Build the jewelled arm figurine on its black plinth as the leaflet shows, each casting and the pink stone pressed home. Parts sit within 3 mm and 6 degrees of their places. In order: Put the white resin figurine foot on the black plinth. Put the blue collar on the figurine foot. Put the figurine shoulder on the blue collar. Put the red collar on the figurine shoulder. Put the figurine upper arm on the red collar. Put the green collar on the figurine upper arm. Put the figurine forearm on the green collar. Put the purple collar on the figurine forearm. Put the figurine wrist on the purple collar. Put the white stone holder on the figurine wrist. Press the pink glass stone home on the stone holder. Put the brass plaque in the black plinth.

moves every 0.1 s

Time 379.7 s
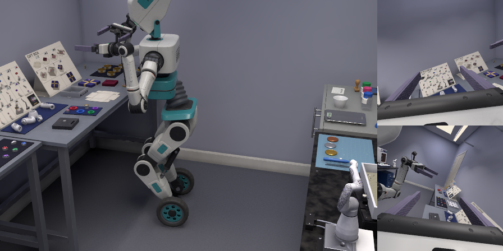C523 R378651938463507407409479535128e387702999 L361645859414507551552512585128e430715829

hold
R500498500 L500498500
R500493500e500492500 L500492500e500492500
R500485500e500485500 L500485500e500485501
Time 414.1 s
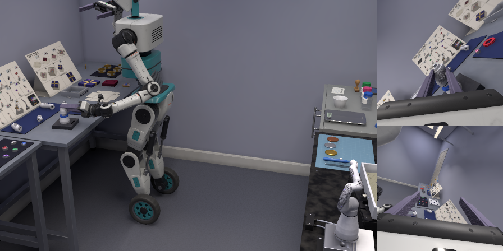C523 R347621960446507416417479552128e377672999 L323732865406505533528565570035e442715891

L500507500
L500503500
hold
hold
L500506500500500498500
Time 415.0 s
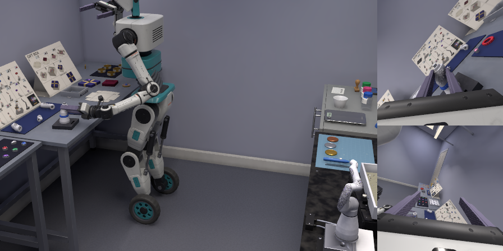C523 R347621961446507416417479552128e377672999 L323734865406504534528565571035e441716891

hold
hold
hold
L500510500500499496500
L500503500499499497500
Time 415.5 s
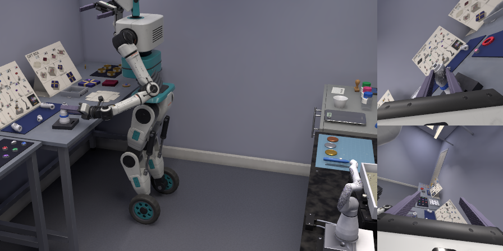C523 R347621961446507416417479552128e377672999 L323734865406504534528565571035e441716891

L500500500
L500497500
L500497500500500500500
hold
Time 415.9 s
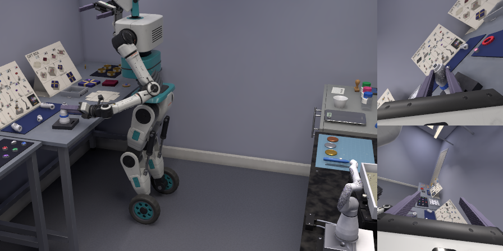C523 R347621960446507416417479552128e377672999 L323734865406506533529565571035e442715892

hold
L499498500500501501510
L499500500
hold
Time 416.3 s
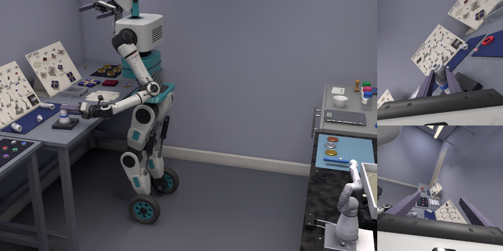C523 R347621960446507416417479552128e377672999 L323734865406506533529565570038e442715891

hold
hold
hold
hold
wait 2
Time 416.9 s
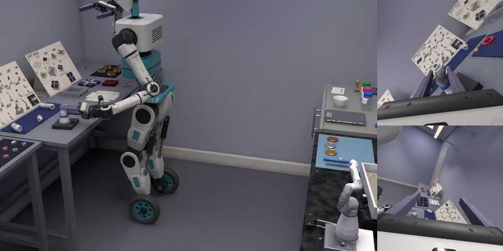C523 R347621960446507416417479552128e377672999 L323734865406505534529565570045e441715891

L503501499500500500512
L507500498
L512499497
L514497497501500499500
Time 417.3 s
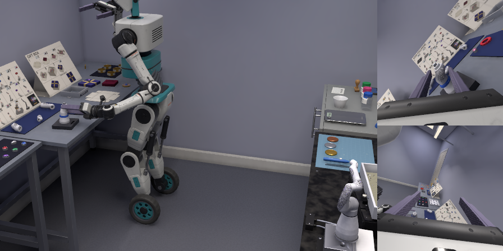C523 R347621960446507416417479552128e377672999 L326733864406506533529565570057e443715892

L512493502502502498500
L507488511502504498500
L497483523503505497500
L489479532505507496500
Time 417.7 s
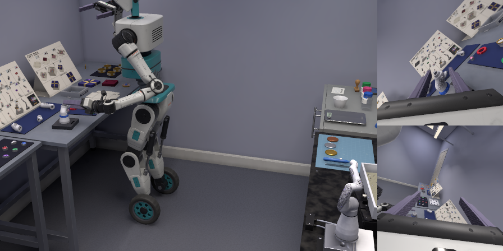C523 R347621960446507416417479552128e377672999 L327727871408508539536560571057e447712891

L484476538505508495500
L483475542505509493500
L484477545506510491500
L485480546506511490500
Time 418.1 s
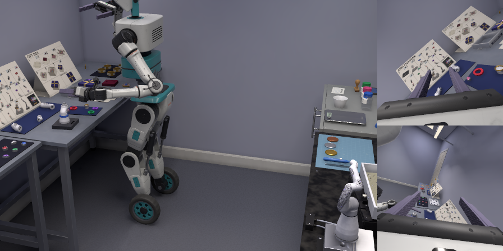C523 R347621960446507416417479552128e377672999 L320717890416514553553549570057e447708882

L487483545504511489500
L490486544503511488500
L493490543503510487500
L495493541502510486500
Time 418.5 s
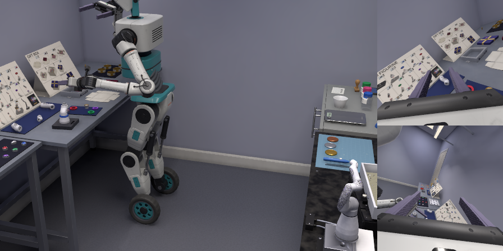C523 R347621960446507416417479552128e377672999 L316712909430526566571534562057e439704865

L497497536501509485500
L499501533500508484500
L502505529498507483500
L504508525497507483500
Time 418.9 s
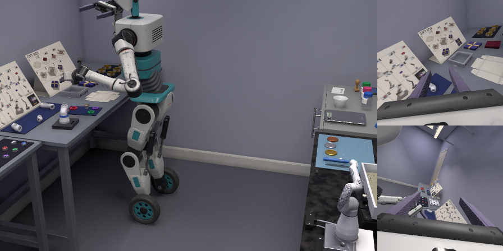C523 R347621960446507416417479552128e377672999 L315713923447543573584515552057e423698849

L505511521495505483500
L506513517494504483500
L507515513493502484500
L507517509491501485500
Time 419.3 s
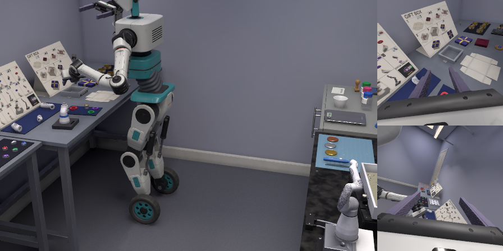C523 R347621960446507416417479552128e377672999 L318719930464561571588498547057e406691841

L507518505490500485500
L506519501489498486500
L507520498488497487500
L507520495488496488500
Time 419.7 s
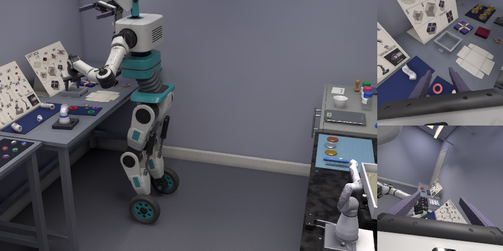C523 R347621960446507416417479552128e377672999 L321727930476578558585488551057e390682837

L505521490487494489500
L505522487486493491500
L505521485485492494500
L504519483485492496500
